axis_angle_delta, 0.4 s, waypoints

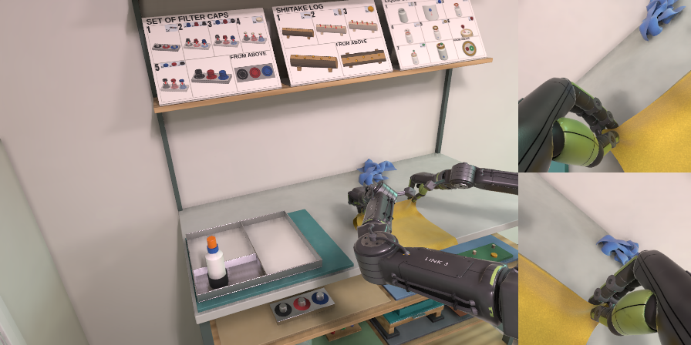R 728 -102 72, 34 3 -94, 94 8 34, 0, tips 16 40 125, 25 50 126, 6 49 125, -10 43 56, -22 42 51. L 726 113 72, 33 -6 -94, -93 15 -34, 0, tips 20 -42 123, 23 -55 126, 7 -47 122, -10 -43 56, -22 -42 51. Base. Camera -148 694 699, 88 -23 -41, -28 -95 -9

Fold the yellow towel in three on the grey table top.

right position: 2.7 0.0 -3.1; rotation: 0.03 -0.97 -0.25 0.3; thumb: 0.3 3.6 -1.9; index: -0.6 -1.8 -0.9; middle: -0.1 -1.7 -1.0; ring: 0.0 0.0 0.0; little: 0.0 0.0 0.0
left position: 2.7 0.1 -2.9; rotation: -0.02 -0.94 0.35 0.2; thumb: 0.0 -2.9 -1.5; index: -0.4 2.0 -0.9; middle: -0.3 0.9 -0.6; ring: 0.0 0.0 0.0; little: 0.0 0.0 0.0
